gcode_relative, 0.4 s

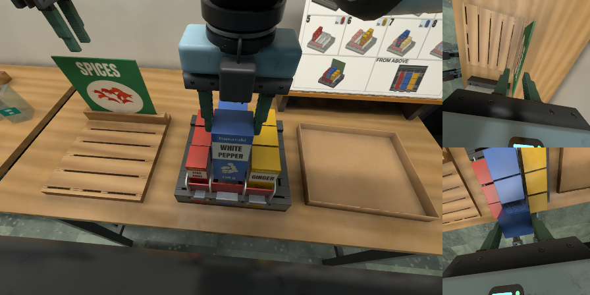R 385 4 1071, -1 0 -100, -1 -100 0, 59. L 574 333 1087, 0 0 -100, 100 0 0, 28. Base. Camera 196 6 1275, 58 5 -81, 8 -100 0

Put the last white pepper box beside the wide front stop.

T1 G91 G1 X1.5 Y0.9 Z-4.4 A0.0 B0.0 C0.0 S53.2
